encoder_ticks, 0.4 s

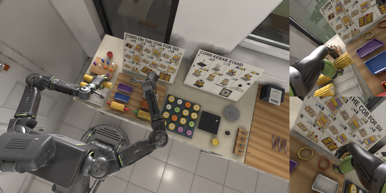R joints 74 47 -72 83 59 -63 36, 623 -268 119, 0 2 -100, 100 4 0, 26, tips 15 26 124, 24 67 125, 6 67 125, -10 40 66, -21 39 59. L joints 77 27 -91 113 30 -85 90, 498 30 101, 17 -3 -99, -99 0 -17, 40, tips 15 -21 124, 23 -76 125, 6 -76 125, -10 -41 58, -21 -40 53. Torso joints 354. Base. Camera 238 -374 1159, 25 9 -96, 34 -94 0
2890,2581,1233,2991,2715,1330,2455,26,15,26,124,24,67,125,6,67,125,-10,40,66,-21,39,59,2927,2351,1018,3339,2392,1076,3069,40,15,-21,124,23,-76,125,6,-76,125,-10,-41,58,-21,-40,53,354,0,0,2048

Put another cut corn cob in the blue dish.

2888,2581,1232,2992,2713,1332,2456,27,15,26,124,24,67,125,6,67,125,-10,40,66,-21,39,59,2936,2154,1048,3220,2478,989,3099,25,17,-44,118,23,-66,124,6,-66,123,-10,-42,56,-21,-41,52,355,0,0,2048
